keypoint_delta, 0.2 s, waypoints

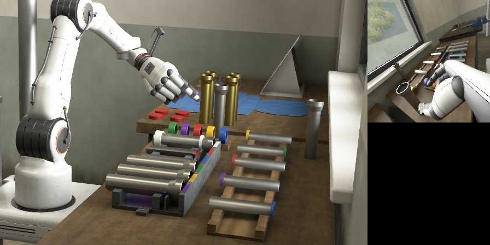R 50 362 1953, 83 56 2, 3 -1 -100, 37, tips 21 26 177, 21 106 178, 9 62 106, -14 57 94, -30 56 84. Camera 495, 1 23 97, 100 -5 0

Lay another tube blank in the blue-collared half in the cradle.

R512539503511482508513482499t500500500i500500500m500500500r500500499l500500500
